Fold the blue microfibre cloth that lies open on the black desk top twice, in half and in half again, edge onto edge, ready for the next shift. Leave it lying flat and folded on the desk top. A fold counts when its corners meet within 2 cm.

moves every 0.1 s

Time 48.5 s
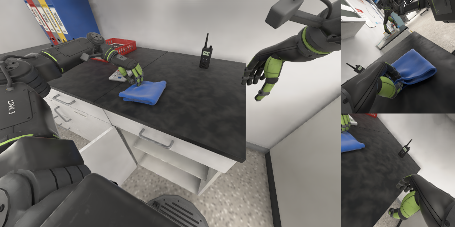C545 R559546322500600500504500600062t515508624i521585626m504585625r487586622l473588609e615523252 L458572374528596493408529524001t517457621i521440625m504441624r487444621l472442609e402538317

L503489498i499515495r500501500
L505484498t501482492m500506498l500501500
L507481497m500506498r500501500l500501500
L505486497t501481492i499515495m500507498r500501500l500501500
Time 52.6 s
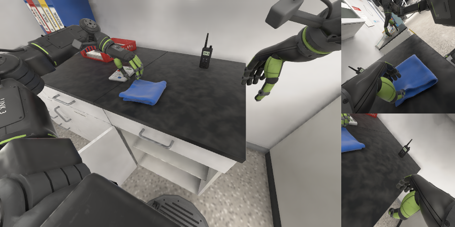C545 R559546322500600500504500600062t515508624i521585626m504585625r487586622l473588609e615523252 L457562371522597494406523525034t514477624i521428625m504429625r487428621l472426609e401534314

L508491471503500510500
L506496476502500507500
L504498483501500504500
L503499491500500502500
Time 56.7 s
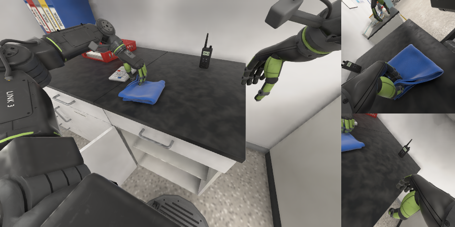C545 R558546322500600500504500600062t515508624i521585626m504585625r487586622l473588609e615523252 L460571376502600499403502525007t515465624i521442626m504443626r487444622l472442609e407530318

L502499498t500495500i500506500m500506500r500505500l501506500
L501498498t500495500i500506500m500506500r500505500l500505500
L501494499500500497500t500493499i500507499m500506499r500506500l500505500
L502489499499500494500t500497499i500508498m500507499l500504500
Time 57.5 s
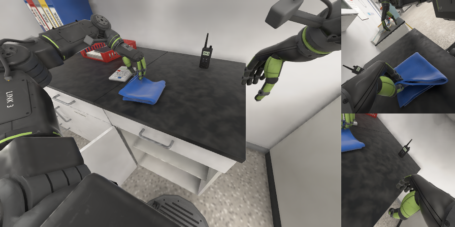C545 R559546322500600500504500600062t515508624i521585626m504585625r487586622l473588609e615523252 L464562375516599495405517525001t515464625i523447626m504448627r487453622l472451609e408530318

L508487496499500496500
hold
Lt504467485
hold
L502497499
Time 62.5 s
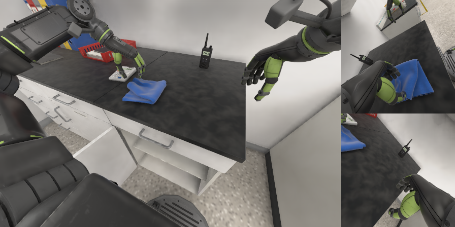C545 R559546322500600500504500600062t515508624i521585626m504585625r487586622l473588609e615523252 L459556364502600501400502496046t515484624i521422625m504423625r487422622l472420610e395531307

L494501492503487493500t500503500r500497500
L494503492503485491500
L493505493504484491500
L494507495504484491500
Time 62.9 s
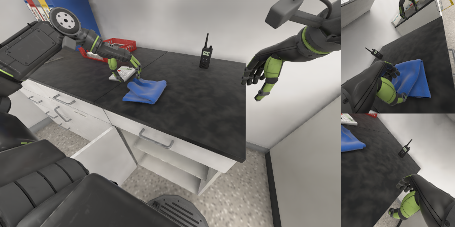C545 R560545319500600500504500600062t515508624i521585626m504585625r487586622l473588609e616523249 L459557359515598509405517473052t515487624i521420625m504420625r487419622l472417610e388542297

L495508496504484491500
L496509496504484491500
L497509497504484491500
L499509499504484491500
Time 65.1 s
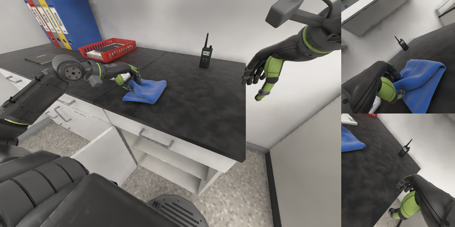C545 R560545319500600500505500600062t515508624i521585626m504585625r487586622l473588609e616523249 L461567363532588534440547436027t516470622i521429625m504425625r487427622l472425610e382568283

Lt500492498m500506499r500506500l501506500
L501500499t499501501m500504500r500507500l501507500
Lt499505502r500506500
L500499498t499506503i500499501l500504500
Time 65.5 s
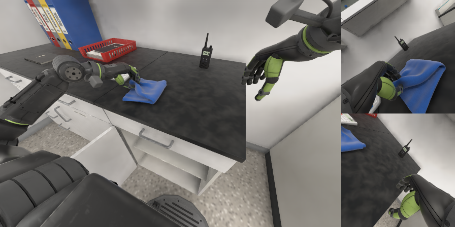C545 R560545319500600500505500600062t515508624i521585626m504585625r487586622l473588609e616523249 L461567363532588534440547435015t516463621i521435624m504432624r487434622l473432610e382568283

L499499498t500503501i500500501m500502500r500503500
L499499498t500497499i500503500m500503500l500502500
L499499497t501492498i500505499m500504500r500502500l500502500
L499499497t501486495i500509497m500505499r500502500
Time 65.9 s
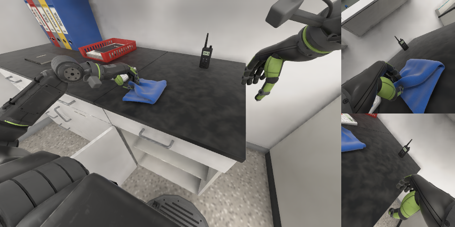C545 R560545319500600500505500600062t515508624i521585626m504585625r487586622l473588609e616523249 L460567362532588534440547435012t516463622i521437624m504435624r487437622l473435610e382569282

L499499497t502484494i500510497m500506499r500502500l500502500
L499499497t502484494i499510497m500506499r500502500l500502500
L499499497t502485494m500505499
L499499497t502484493i499511497m500505498r500502500l500503500
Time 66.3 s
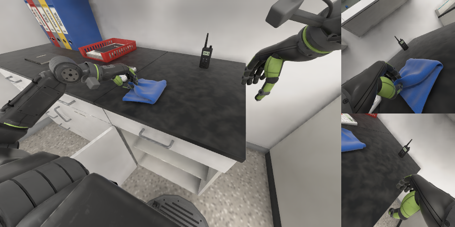C545 R560545319500600500505500600062t515508624i521585626m504585625r487586622l473588609e616523249 L459567361532588534440547436004t516458621i521440624m504438624r487439622l473437610e382570282

L499499497t502483493i500512496m500506498r500503500
L499499498l500503500
Lt502482492i500512496m501506498r500502500
Li499513496r500502500
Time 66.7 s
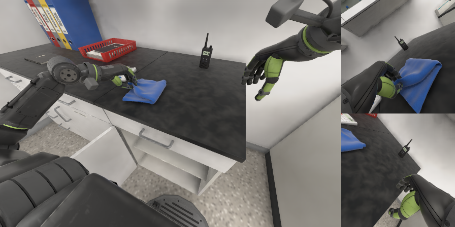C545 R560545319500600500505500600062t515508624i521585626m504585625r487586622l473588609e616523249 L458567361532588534440547436003t516458621i521440625m504439624r487442622l472441610e382571281

Lm500507498l500501500
Lt502482492m500507498
Lt502481491i500514495r500501500l500501500
L501498499t502480491m501507497r500502500l500502500
hold
L500497499
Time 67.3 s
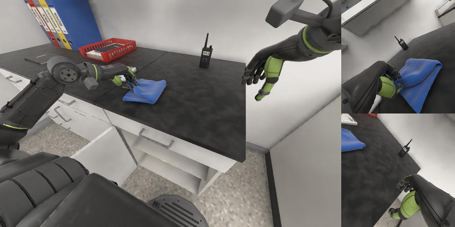C545 R560545319500600500505500600062t515508624i521585626m504585625r487586622l473588609e616523249 L459567361532588534440547435003t517458622i522440625m505440625r487445622l472443610e382571281

L500497498i498514495
hold
hold
Lt502480491i499515495m500508497
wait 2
Lt502479490i500515494m500508497r500501500l500501500
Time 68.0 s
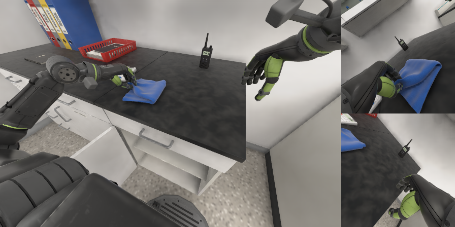C545 R560545319500600500505500600062t515508624i521585626m504585625r487586622l473588609e616523249 L458567360532588534440547436003t516458622i520441625m504441625r487445622l472443610e382571281

L500499498500499500500
L500498496t502478490
L500498494500498500500i499515494
L500499490500497500500r500501500
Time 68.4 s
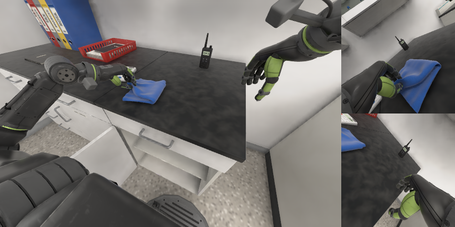C545 R560545319500600500505500600062t515508624i521585626m504585625r487586622l473588609e616523249 L458566359532588535441547434002t516458622i521441625m504441625r487446622l472444610e382572280

L500499488500497500500l500501500
L500499487500497500500i499516494m501508497
L500500487500496501500
L500500487500496501500
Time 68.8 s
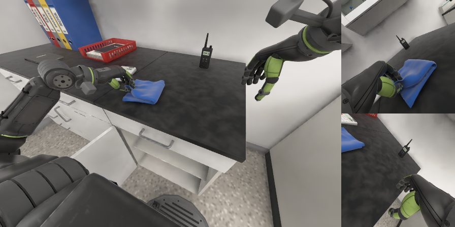C545 R560545319500600500505500600062t515508624i521585626m504585625r487586622l473588609e616523249 L458567354529588536444547431002t516458622i521441625m504441625r487446622l472445610e382576278

L500500488500497500500r500501499
L501500491500498500500
L501500495t502477490
hold
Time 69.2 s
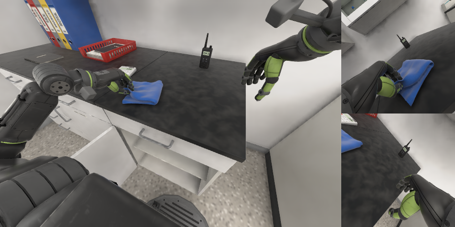C545 R560545319500600500505500600062t515508624i521585626m504585625r487586622l473588609e616523249 L457567350528588538447547430002t516458623i521441625m504441625r487447621l472445610e382578276

Lm500509496
Lt502477489i499517494r500501500l500501500
L501499499
L500499498t502479490i499516494m500509496
L499498497t500489495i499510496m500505497r500497500l500497500
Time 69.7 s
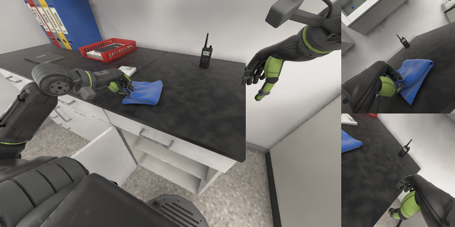C545 R560545319500600500505500600062t515508624i521585626m504585625r487586622l473588609e616523249 L457567350528588537447547430002t516458623i522441626m504441626r487448621l472446610e382579276

L499498496t499505500i499500499m500498499r500491500l500495500
L499498495t499511502i499496500m500496500l500491500
L499498495t499514501i499493499m501493500r500491500l499489500
L499498496t499513501i500493500m501494500r500493500l500491500
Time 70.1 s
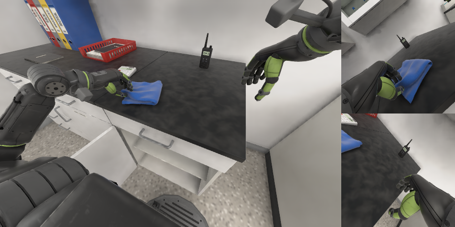C545 R560545319500600500504500600062t515508624i521585626m504585625r487586622l473588609e616523249 L456567348528588537447547430019t515470624i521436625m504436625r487437621l472435610e382580275

L499498496i500494500m500494500r500492500l501492500
L499498496t500503500
L499498496t500503500i500496500m500495500r500494500l500494500
L499498496
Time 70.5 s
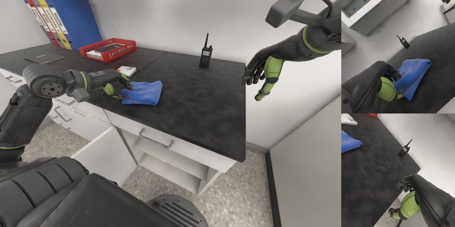C545 R560545319500600500505500600062t515508624i521585626m504585625r487586622l473588609e616523249 L456566347528588537447547430030t515476624i521431625m504431625r487430621l473428610e383581274

L499498497500501501500t500506500i500494500m500494500r500494500l500494500
L500497498499503502500
L500495499498507503500
L501492500498511505500
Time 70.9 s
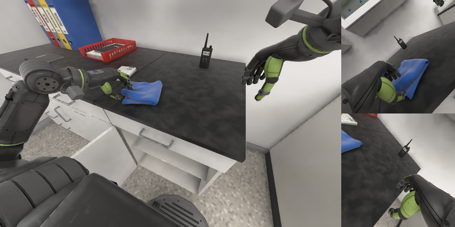C545 R560545319500600500505500600062t515508624i521585626m504585625r487586622l473588609e616523249 L455565346528590534440544433041t515481624i521425625m504425625r487424621l473423610e383580275

L501491501498514506500
L501491501497515507500
L501490501497515507500
L502490502497516507500
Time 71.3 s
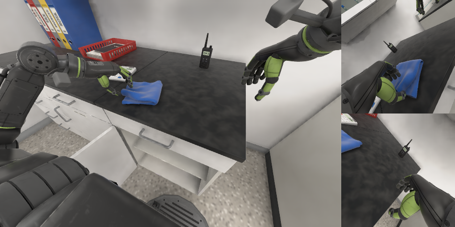C545 R560545319500600500504500600062t515508624i521585626m504585625r487586622l473588609e616523249 L455561346525594524422534447042t515481624i521425625m504425625r487424621l473423610e382572281

L502490503497516507500
L502490503497515507500
L503491504497515507500
L503492505497516507500
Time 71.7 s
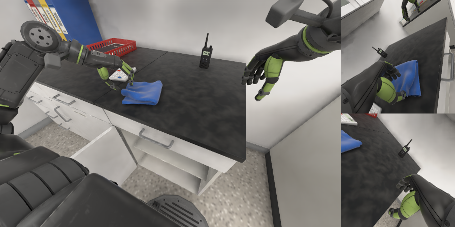C545 R560545319500600500505500600062t515508624i521585626m504585625r487586622l473588609e616523249 L456558348519597514409523466042t515481624i521425625m504425625r487424621l473423610e383560288

L503493506497516507500
L504494507497515507500
L505495507497515507500
L505496507497515507500
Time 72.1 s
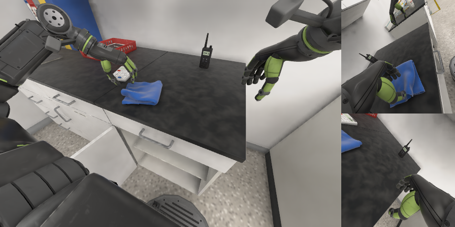C545 R560545319500600500505500600062t515508624i521585626m504585625r487586622l473588609e616523249 L457556351511599506401511488042t515481624i521425625m504425625r487424621l473423610e386546295

L504498507497515507500
L504499507497515507500
L504500506498513506500e515481515
L503500504499509505500e512490513
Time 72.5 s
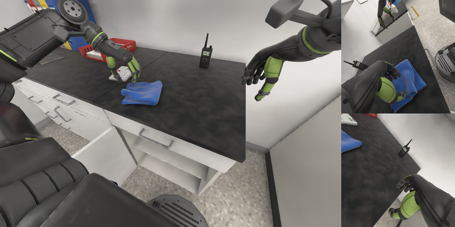C545 R560545319500600500505500600062t515508624i521585626m504585625r487586622l473588609e616523249 L458556353502600501400502507042t515481624i521425625m504425625r487424621l473423610e393535302

L502500502499505503500e507494507
hold
hold
L500499499500500500500
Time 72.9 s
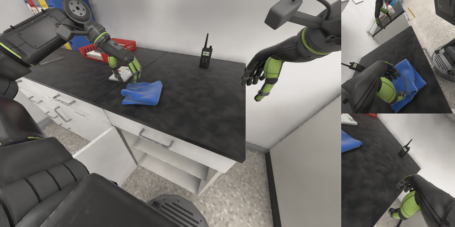C545 R558547322500600500505500600062t515508624i521585626m504585625r487586622l473588609e613524251 L456558357500600500401500512042t515481624i521425625m504425625r487424621l473423610e392534306

hold
L501499499
L500499498500500499500t500508500i500492500m500492500r500492500l500492500
L497499497500500497500
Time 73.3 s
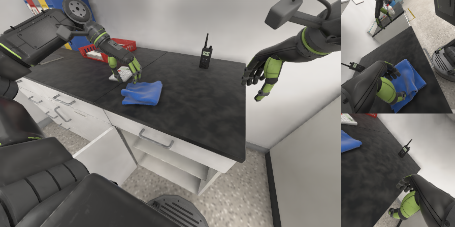C545 R558547322500600500505500600062t515508624i521585626m504585625r487586622l473588609e613524251 L456558357501600500401501512050t515485624i521421625m504421625r487420621l472418610e392535306

L493500497500499493500m500494500l500494499
L490502496499498489500
L489505495499498487500
L490507495499497486500
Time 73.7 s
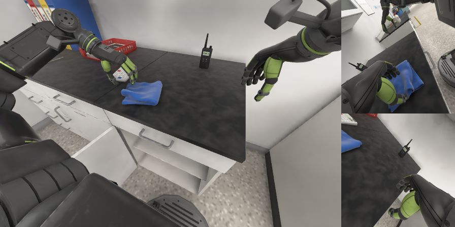C545 R558546322500600500505500600062t515508624i521585626m504585625r487586622l473588609e613524251 L452560355518598499402518510057t515489624i521417625m504417625r487416621l472415609e387542302

L491508495499497485500
L492510496499498485500
L495512497499498486500
L498513497499498487500
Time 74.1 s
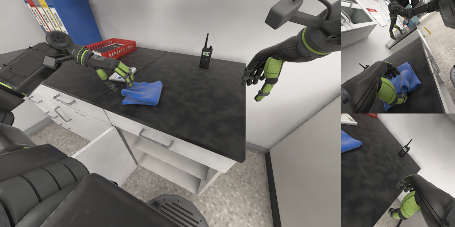C545 R558546322500600500505500600062t515508624i521585626m504585625r487586622l473588609e614524251 L450565354539592498408539506057t515489624i521417625m504417625r487416621l472414609e382552296

L499511498499498488500
L500507499499498491500
L501504499499499494500
hold
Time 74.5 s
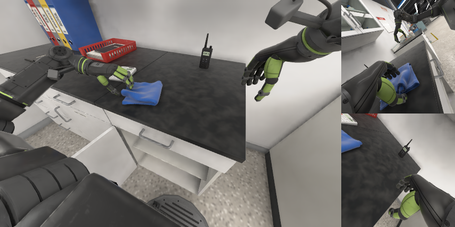C545 R558546322500600500505500600062t515508624i521585626m504585625r487586622l473588609e614524251 L450568354550587498413550503057t515489624i521417625m504417625r487416621l472414609e380558292

hold
hold
L502496499t500496500i500501500m500501500r500503500l500503500
L503493499t501491500i500504500m500502500r500505500l500505500
L504492499t500496500i500501500m500501500
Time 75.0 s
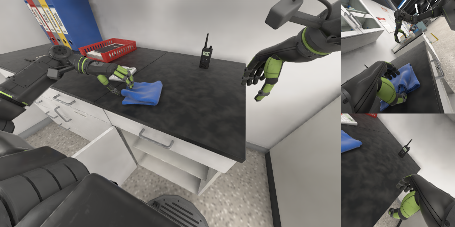C545 R558546322500600500505500600062t515508624i521585626m504585625r487586622l473588609e614524251 L450567354550587498413550503052t515486624i521418625m504418625r487419621l472418609e381557293

L506493498t501489499i500506500m500503500r500505500l500504500
L507496498t500498500m500505500l500503500
L507499499t500498500i500505500m500505500r500504500l500504500
L507501499i500503500m500505500
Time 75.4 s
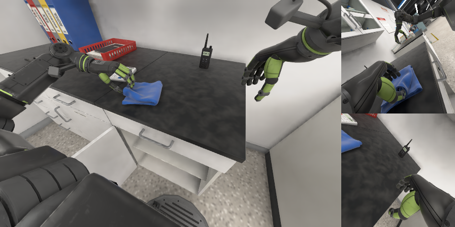C545 R558546322500600500505500600062t515508624i521585626m504585625r487586622l473588609e614524251 L453565354550587498413550503041t516480624i521424625m504423625r487424621l472422609e381557293

L508501499t500497500m500500499r500504500l500504500
L509501499t500501500m500501500r500502500l500501500
L509500498m500501500r500499500l500499500
L508500497r500498500
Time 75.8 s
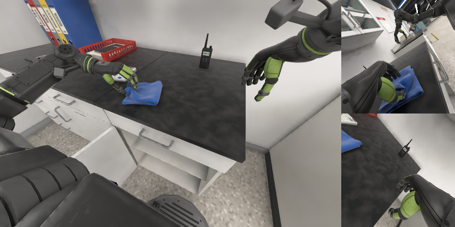C545 R558546322500600500505500600062t515508624i521585626m504585625r487586622l473588609e614524251 L456566354550587498413550503040t515480624i521426625m504425625r487427621l472424609e381556294

L506499497
hold
L501499499
L501499499
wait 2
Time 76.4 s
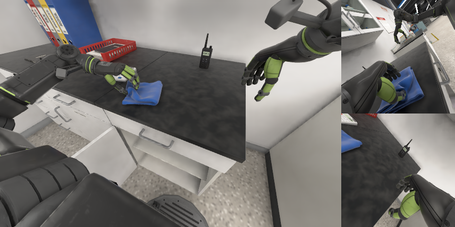C545 R558546322500600500505500600062t515508624i521585626m504585625r487586622l473588609e613524251 L458566353550587498413550503040t515481624i521426625m504425625r487425621l472423609e381556294

L501499497
L501499494
L501499492
L501499490
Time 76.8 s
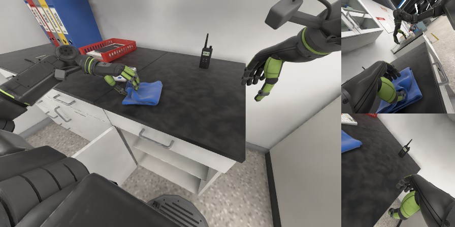C545 R558546322500600500505500600062t515508624i521585626m504585625r487586622l473588609e613524251 L458566351550587498413550503040t515481624i521426625m504425625r487425621l472423609e381557293

L500499489
L500499489
L500499491
L500499492
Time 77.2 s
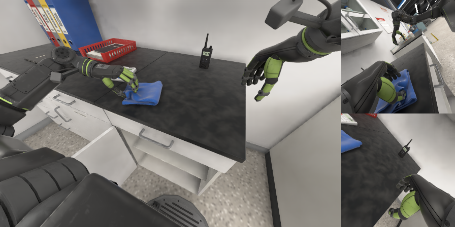C545 R558546322500600500505500600062t515508624i521585626m504585625r487586622l473588609e614524251 L458566347550587498413550503040t515481624i521426625m504425625r487425621l472423609e380561290

hold
L501499498
hold
hold
L500499496
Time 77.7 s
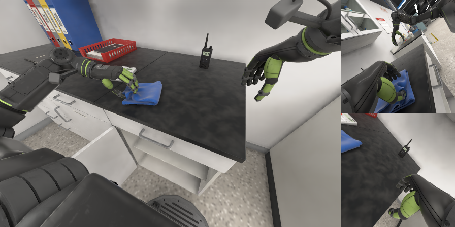C545 R558546322500600500505500600062t515508624i521585626m504585625r487586622l473588609e613524251 L458567346550587498413550503040t515481624i521426625m504425625r487425621l472423609e379562290

L499498493
L498498493
L498498494
L496498495
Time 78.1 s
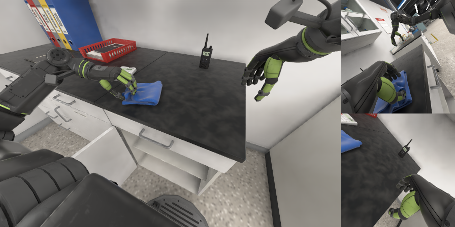C545 R558546322500600500505500600062t515508624i521585626m504585625r487586622l473588609e613524251 L457566344550587498413550503040t515481624i521426625m504425625r487425621l472423609e379564288

L493499497
L491499498
L490499499
L489499500e498501495
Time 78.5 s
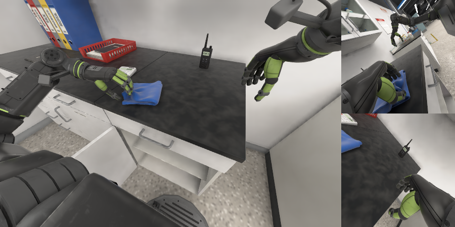C545 R558546322500600500505500600062t515508624i521585626m504585625r487586622l473588609e613524251 L454566343550587498413550503040t515481624i521426625m504425625r487425621l472423609e379566287

L489499501
L491499501
L492498501
hold
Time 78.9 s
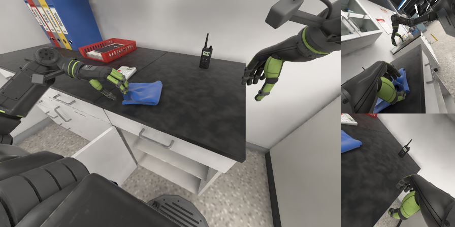C545 R560545319500600500505500600062t515508624i521585626m504585625r487586622l473588609e616523249 L451565341550587498414550503040t515481624i521426625m504425625r487425621l472423609e381565283

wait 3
L501499500
hold
L501499500
hold
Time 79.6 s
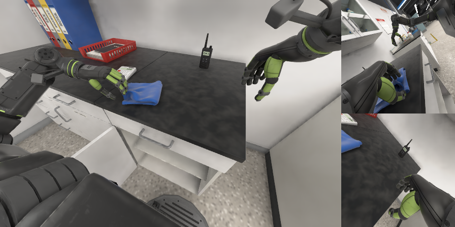C545 R560545319500600500505500600062t515508624i521585626m504585625r487586622l473588609e616523249 L451565341550587498413550503040t515481624i521426625m504425625r487425621l472423609e381565283

hold
L501494501r500503500l500503500
L503488502t500494499i500503499m500501500
L508484504t500497500i500503500m500503500
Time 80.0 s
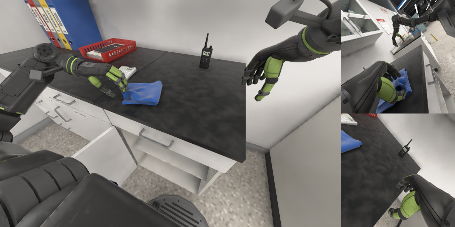C545 R560545319500600500505500600062t515508624i521585626m504585625r487586622l473588609e616523249 L451562342550587498413550503036t515478624i521427625m504426625r487428621l472426609e381564284

L514482507t500493499i500504500m500502500
L520485509t500500501i500501500m500502500
L524490510t500494500i500502500
L525497510t500503500i500499500
